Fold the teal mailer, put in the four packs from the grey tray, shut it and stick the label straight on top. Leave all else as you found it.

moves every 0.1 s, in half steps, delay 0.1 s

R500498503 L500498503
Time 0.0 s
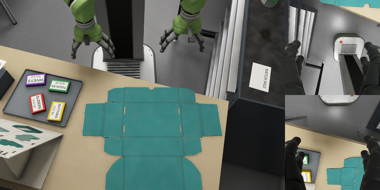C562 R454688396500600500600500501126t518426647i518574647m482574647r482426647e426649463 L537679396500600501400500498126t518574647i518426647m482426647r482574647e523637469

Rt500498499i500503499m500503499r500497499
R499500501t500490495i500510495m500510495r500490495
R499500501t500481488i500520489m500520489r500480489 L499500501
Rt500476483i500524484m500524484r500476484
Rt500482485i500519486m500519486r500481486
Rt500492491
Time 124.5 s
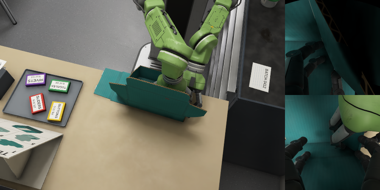C562 R525692345507600495594492468105t518440646i518561647m482559647r482440647e506643422 L538703341477567430595501469034t519525647i518475646m482476646r482525647e587666452

R489542509i500482503m500491501 L500502497i500502500
R489546509
R489548509
R489550509
hold
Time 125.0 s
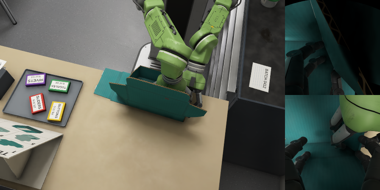C562 R524692345507600495594491468105t518440646i518561646m482560646r482440647e506643422 L538703341477567430595501469033t519525647i518475647m482476646r482525647e587666452

Ri500480504m500490502
hold
hold
R496528507i500479504 Li500501500
R501508507i500478504 Li500499500
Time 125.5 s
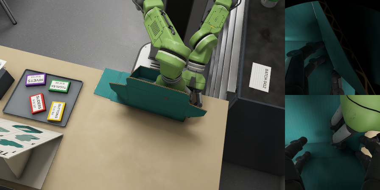C562 R524692345508600495594491468106t518440646i518562646m482561646r482440647e505643422 L538703341477567430595500469033t519525647i518476646m482476646r482525647e587666452

R503484508504502518500
R499460516499502516500i500481502
R488444530494510506500i500488501m500502500
R472444543493518499500i500509499m500507499 Li500501500
R457462547496526490500i500516498m500508499e469514540
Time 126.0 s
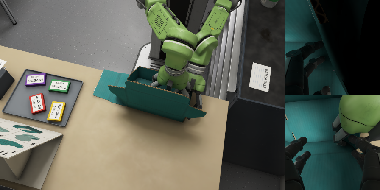C562 R523683348502600493593495462086t518440647i518542650m482553648r482440647e507641424 L538703340477568430595501469034t519525647i518474647m482476646r482525647e587666452

R451480544498530484500i500516497e464520537
R448488539500532483500m500503499e464514540 Li500502500e499500499
R448488539500532480500
R449488540500532480500
R452490540501532482500i500501500
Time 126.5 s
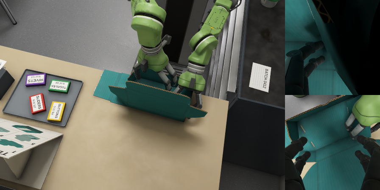C562 R510678359515598488576481439103t518440647i518559647m482560647r482440647e498646437 L538703340477568430595501469034t519525647i518475647m482476646r482525647e587666452

R452492537503530480500
R454496533503528477500 Lr500500499
R455502529504528476500
R458506526507528476500
R459508524507526476500
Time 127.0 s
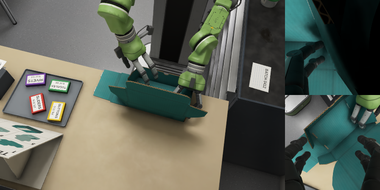C562 R498676368531594483551469420104t518440646i518560647m482560647r482440647e490647448 L538703340477568430595501469034t519525647i518475647m482476646r482526646e587666452

R462512522508524474500 Li500501499
R465514519510522473500 Lr500499500
R468516516510522473500
R466518514508522472500
R466520514508522472500 Li500501500
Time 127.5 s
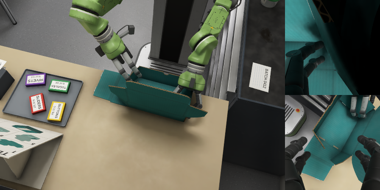C562 R489680373550585482523467409104t518440646i518560647m482560647r482440647e484648453 L538703340477568430595501469034t519525647i518475646m482476646r482526646e587666452

R466518514510522473500e479508507
R466516514510520473500e479510504
R465516513510520473500
R466518514511522472500
R466518514510522470500 Lr500499500
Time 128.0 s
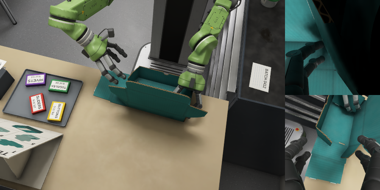C562 R479684376567571477496473404104t518440646i518560647m482560647r482440647e478649455 L538703340477568430595501469034t519525647i518475646m482476646r482526646e587666452

R469518514508520474500
R482510510504512484500 Lr500499500
Lr500499500
Lr500498500
Lt500500499r500498500
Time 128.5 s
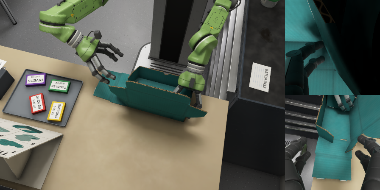C562 R474687378574561472481479404104t518440646i518560647m482560647r482440647e474650457 L538703340477568430595500469034t519525647i518475646m482476646r482526646e587666452

Lr500498501
hold
R501500501 Li500501500
Lt500500501
Lr500499499
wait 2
R499516496504502487500t500497500i500503500m500503500r500497500
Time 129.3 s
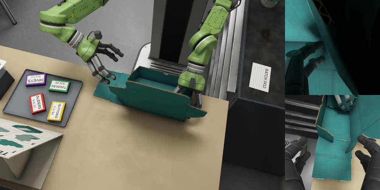C562 R474687378574561472481479404104t518440646i518560647m482560647r482440647e474650457 L538703340477568430595501469035t519525647i518475646m482476646r482525647e587666452

R497534489508506474500t500492500i500508500m500508500r500491500 Li500502501
R494540486508506469500t500490501i500513500m500513500r500486500
R494538486507506467500t500484497i500516497m500516497r500484497
R497536486508506469500t500484494i500516493m500517493r500484493
R503536486507506470500t500482490i500517490m500517490r500484490 Li500501499r500498499
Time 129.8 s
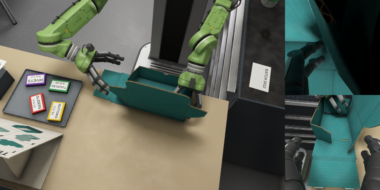C562 R474696374586543473473492404126t518424645i518576645m482576645r482424645e468651450 L538703340477568430595501469034t519525647i518476648m482476646r482525647e587666452

R513532487505506477500t500484488i500518488m500518488r500482488
R522528486503504483500t500488490
R530522487498502490500
R535516490499502496500
R541510490497500497500
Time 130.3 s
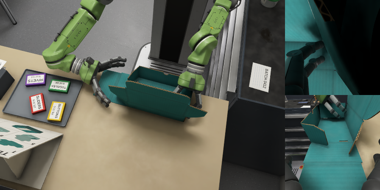C562 R479703370592527471470500405126t518404631i518595633m482595633r482404633e463652443 L538703340477568430595501469034t519525647i518475647m482476646r482525646e587666452

R545508488496498499500
R549506487496496501500
R551504485496494501500 Li500500499
R552500484496494501500
R548500485496496501500
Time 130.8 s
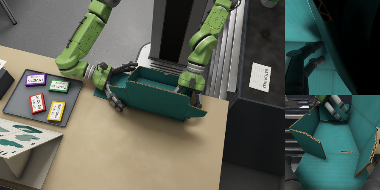C562 R491705366593526474474497404126t518404631i518595633m482595633r482404632e468655442 L538703340477568430595501469035t519525647i518475646m482476646r482525646e587666452

R531500494496498501500 Li500501500
hold
Ri500501499 Lr500499500
Ri500502499
hold
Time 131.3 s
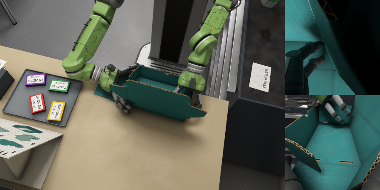C562 R497705364593526475475495403126t518404631i518595633m482595633r482404632e472656441 L538703340477568430595501469035t519525647i518475646m482476646r482525646e587666452

Rt500504503i500495503m500495503r500505502
Rt500509508i500488508m500489507r500510507 Li500502500
R501500504t500511509i500488508m500488509r500512509
Rt500511508i500504497m500489508r500512508
Rt500505502i500488506m500490504r500511504
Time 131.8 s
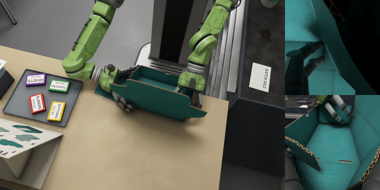C562 R496705365593526475475495403126t518412638i518589637m482585640r482413639e471656441 L538703340477568430595500469034t519526647i518475646m482476646r482525647e587666452

Rt500513505i500468512m500475507r500525508 Lt500499499
Rt500523507i500448514m500459507r500541509
Rt500522506m500463505r500541508 Lr500497500
Rt500514504i500468507m500466505r500538508 Lt500497499
Rt500506502i500481505m500478504r500527507 Li500500501m500498501
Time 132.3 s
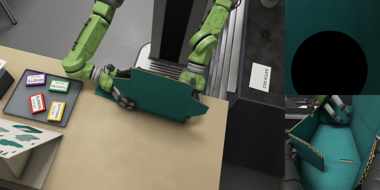C562 R496705364593526474474495403126t518423642i518574643m482572645r482420642e471656442 L538703340477568430595500469035t518526647i518476646m482476646r482526647e588666452

R503502506t500501500i500489504m500486504r500519506 Lr500497499
Rt500497499i500496502m500492503r500513505 Lt500497499
R504500507t500493497i500502500m500498501r500507503 Lr500497499
Rt500491496i500505498m500502499r500503501 Lt500497500r500497499
Rt500494497i500502499m500507497r500498499 Li500501499m500498501r500497499
R503500503500498500500 Lt500497500
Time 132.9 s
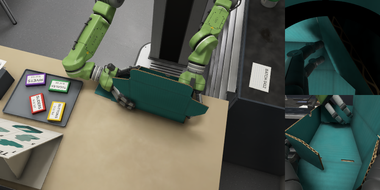C562 R496705365593526474474495403126t519415639i518582641m482576643r482420641e472656442 L538703340477568430595501469035t518526647i518475647m482475646r482525647e587666452

Rt500502501i500495503m500501500r500503501 Lt500497499
Rt500507503i500486506m500490503r500512504 Lm500501500
Rt500516506i500471509m500474507r500527508 Lt500498499i500500499m500500499r500499499
Rt500524508i500457509m500461506r500541508 L500484503500502500500t500505500i500493500m500494500r500505500
Rt500519506i500463507 L500464503500504500500t500512500i500486500m500487500r500512500
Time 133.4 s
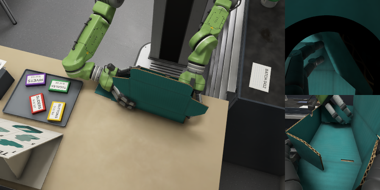C562 R496705365593526474475495403126t519423642i518575643m482573644r482421641e472656442 L538703340477568430595500469035t518526647i518474646m482474646r482525646e587666452

Rt500509503i500475506m500476505r500530508 L501442507504504499500t500519499i500481499m500479499r500520499
Rt500503502i500484505m500485504r500521507 L503428511511504497500t500514500i500487500m500479499r500515500
Rt500499500i500491504m500492503r500515506 L502426513521498496500t500506500i500494500m500491500r500508500
R501500501t500495498i500499501m500499500r500508503 L499428513525490497500m500500501
Rt500493497i500504499m500504499r500504502 L497446514524482498500m500504500
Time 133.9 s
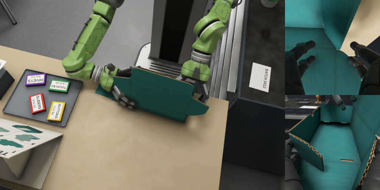C562 R497705365593526475475495403126t519421642i518575643m482573645r482419641e472656442 L538687343478575438595502468071t518544646i518457646m482453646r482543646e586662448

Rt500492496i500506497m500507497r500501500 L499472513523476503500m500504500
Ri500505498m500509496r500498499 L497490511520470505500m500502500
Rr500498499 L496496510518468507500
Rt500503501i500495502m500499500r500503501 L497498509517470508500
Rt500512505i500480507m500484506r500517506 L497498509517470508500
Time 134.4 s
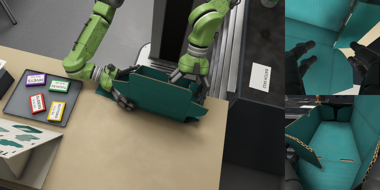C562 R497706365593526475475495403126t519412637i518583640m482582641r482417640e472656442 L537682346488585449599510494071t518543646i518457646m482457646r482543646e581655440

Rt500522509i500464510m500466509r500534510 L496500510517468508500
Rt500525508i500459508m500461506r500542508 L496498510517468508500
Rt500514505i500469506m500470505r500535508 L496498510518470507500
Rt500506502i500480505m500481504r500526507 L497498509518470507500
Rt500501501i500488504m500489503r500519506 L497498509517470508500
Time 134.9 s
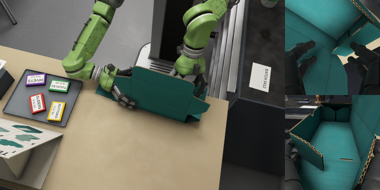C562 R496705365593526475475496403126t519423642i518573644m482571645r482420641e472656442 L536682349495592461595516525071t518543646i518457646m482457647r482543646e577650435

Rt500497499i500495502m500496501r500512504 L499498510517470508500
Rt500494497i500502500m500502499r500506503 L499500510517468508500
Rt500492496i500505498m500506498r500502501 L497500509517468508500
Rt500493496i500507497m500508497r500499500 L497500509517470508500
Rt500495497i500507496m500509496r500498499 L497500509517470508500
